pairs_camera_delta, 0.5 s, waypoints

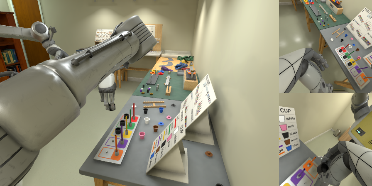R -129 57 739, 2 92 39, -3 39 -92, 24, tips 15 30 134, 26 71 135, 6 70 135, -11 47 60. L -398 -123 861, 30 91 -28, -39 -15 -91, 47, tips 13 -19 134, 26 -82 136, 7 -82 136, -11 -43 71. Base. Camera 579, 1 -92 -40

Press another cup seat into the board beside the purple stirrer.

R: position x=-6 y=+118 z=+52 rotation rx=+0.5 ry=-2.7 rz=-1.3 grip=-15 thumb thumb_x=-2 thumb_y=+13 thumb_z=-4 index index_x=-1 index_y=-7 index_z=-2 middle middle_x=+0 middle_y=-5 middle_z=-2 ring ring_x=+0 ring_y=+0 ring_z=+0 | L: position x=+1 y=+0 z=+0 thumb thumb_x=+0 thumb_y=+1 thumb_z=+0 index index_x=+0 index_y=+0 index_z=+0 ring ring_x=+0 ring_y=+0 ring_z=+0 | base forward=+0 left=+0 turn_left=+0.0
